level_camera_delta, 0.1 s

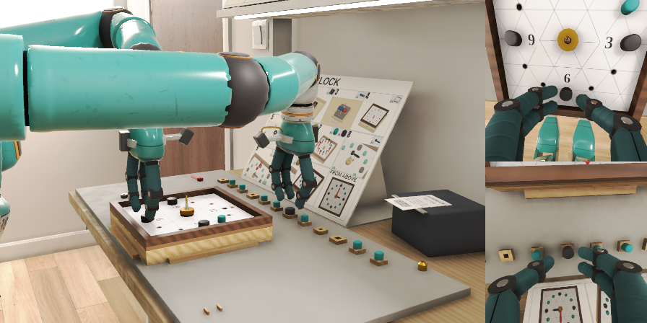R 92 282 940, -3 100 7, -47 -8 88, 31, tips 0 -25 146, 12 23 146, -12 23 147. L -165 266 834, -6 99 8, 46 10 -88, 24, tips 0 22 146, 12 -19 146, -12 -19 146. Base. Camera 337, 0 22 97, 100 1 0

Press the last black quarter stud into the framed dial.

R500500500500500500501t500500499i500501500m500500500 L498494504502500501498t500498500i500500500m500500500 B500500500
